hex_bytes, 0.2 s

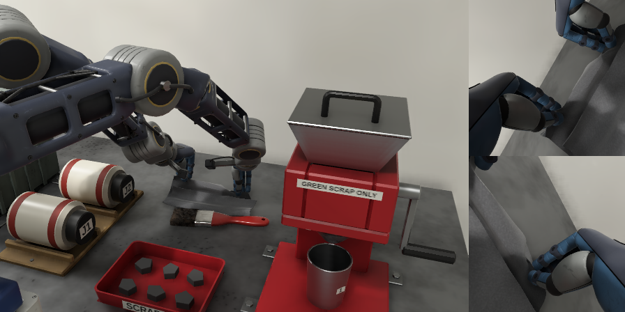R 17 568 942, 0 100 1, -4 -1 100, 0, tips 14 26 104, 18 39 104, 3 38 106, -11 38 103. L -115 528 940, 4 96 28, -48 27 -84, 0, tips 12 -32 105, 18 -42 105, 3 -41 107, -10 -38 103. Camera 580, 0 45 89, 100 -1 0

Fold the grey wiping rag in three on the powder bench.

8027DC7F0800800800FFF80280E801800800800800800800800800800801800800800800800FF1800800800800800800800800800800800800
